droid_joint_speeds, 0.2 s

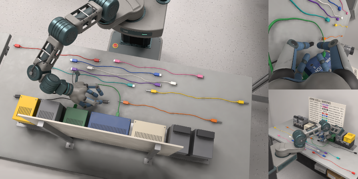R joints 45 -16 66 61 -81 54 -12, 588 -86 58, -8 71 -69, 64 57 51, 40, tips 0 -29 157, 30 0 157, 0 30 157, -29 0 157. Torso joints 581. Base. Camera 927 152 1248, -33 -5 -94, -17 98 1

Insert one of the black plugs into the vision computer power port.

[0.03, -0.04, -0.02, 0.03, 0.02, -0.01, -0.02, 0.75, 0.000, 0.000, 0.000, 0.000, 0.000, 0.000, 0.000, 0.000, 0.000, 0.000, 0.000, 0.000, 0.000, 0.000, 0.000, 0.00]
